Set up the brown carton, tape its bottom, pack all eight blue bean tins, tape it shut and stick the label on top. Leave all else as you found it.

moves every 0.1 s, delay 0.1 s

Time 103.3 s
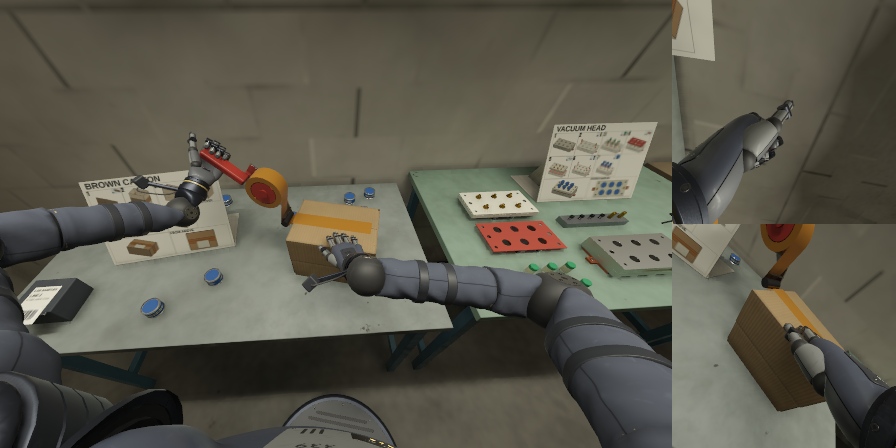C547 R506637337497599512477488597030t555604574i527643596m504655600r483645598l460623585e593592294 L423570399551427546529464411000t567405579i522451577m505458571r488461569l471457571e380558294 E509547

Ri500499502 L505507501m500499495
Rm503483516 L508506500r500499496
Ri500498503r500500501 L509505500499500498500
Ri500499502m503482517 L509506500e503499504
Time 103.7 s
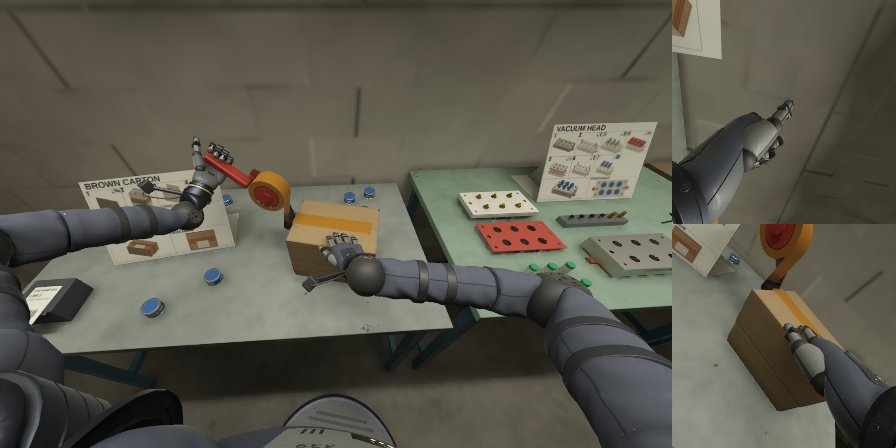C547 R505637337497599512477488597030t555604574i527643596m505655600r483645597l460623585e593592294 L425573399551427546529464411000t567405579i522451577m505458571r488461569l471457571e381559295 E509547

L508508500e505500507
Ri500500501r500497503 L507511501
Ri500499502m503481517r500496504 L505513502498500496500
Ri500500501r500497503 L503509502
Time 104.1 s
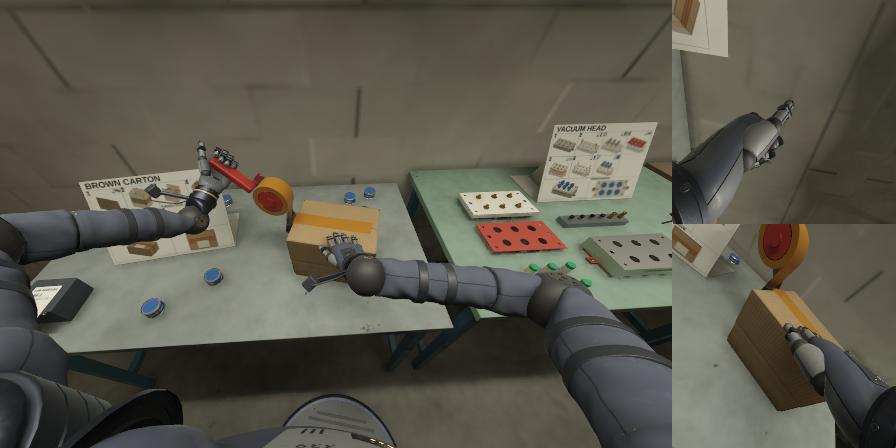C547 R506637337497599512477488597030t555604574i527643597m504655601r483645598l460623585e593592294 L427577398552428546530465411000t567406579i522451577m505458571r488461569l471457571e383560297 E509547

Ri500501500m503481517r499500499
L503500501
Rm504481517
Ri500501498 L502500501
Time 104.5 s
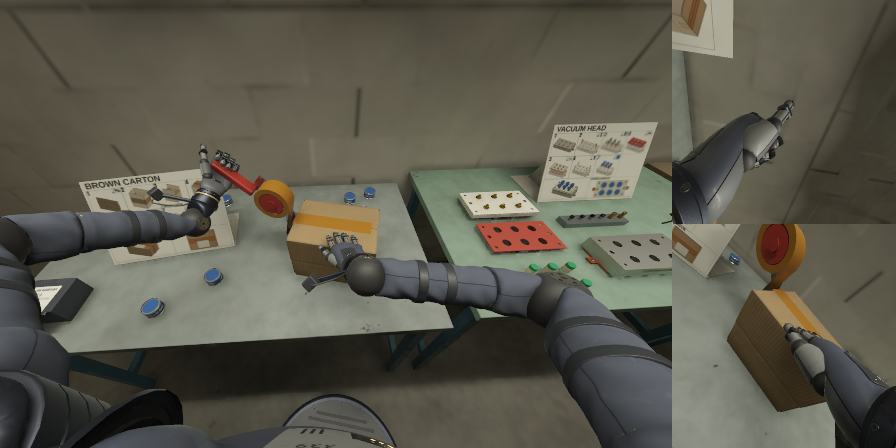C547 R506637337497599512477487597030t555604574i527644597m504654601r482645597l460623585e593591294 L427579398552428546530465411000t567406579i522451577m505458571r488461569l471457571e383560298 E509547

Ri500501499 L497500502
Rr501500500 L490500501
L481501501
Ri500502497m503480518 L474501501
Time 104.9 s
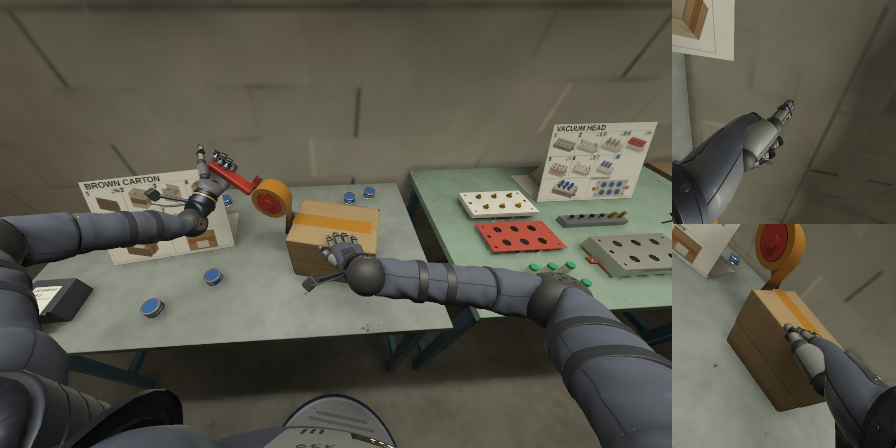C547 R505637337497599512477487597031t555604574i527644596m505654601r482645597l460623585e593592294 L424579398551428546529464411000t567406579i522451577m505458571r488461569l471457571e382561297 E509547

Ri500501498 L470495502
L468488504
R501510498m503479519 L466479506
R501508499i501500500 L467474507
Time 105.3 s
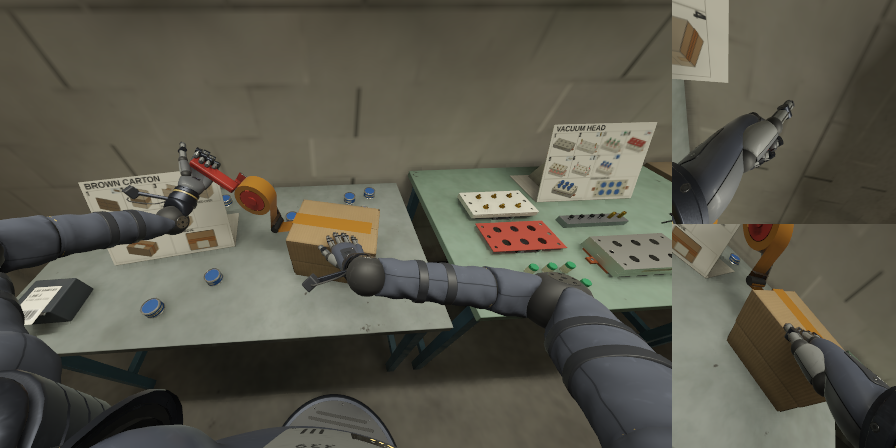C547 R505637337497599512477488597030t555604574i526644597m505654601r483645597l460623585e593591294 L411576399550427547529463412000t567406579i522451577m505458571r488461569l471457571e380560293 E509547

R502503502i501501499 L474473507499500497500e493489490
R502498504i500502498 L483477505e495490493
R503491507i500502497 L492480503498499496500
R503484507i500502497 L498482502498499495500
